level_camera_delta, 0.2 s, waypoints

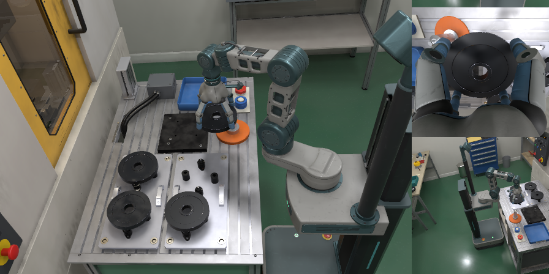R -53 987 1118, -1 100 0, -74 0 -67, 153, tips 0 -89 158, 88 0 158, 0 84 158, -84 0 158. Base. Camera 1203, -6 70 71, 100 9 0

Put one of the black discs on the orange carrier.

R517497532500500500485t500536505i442503501m498443498r557503499 B500500500
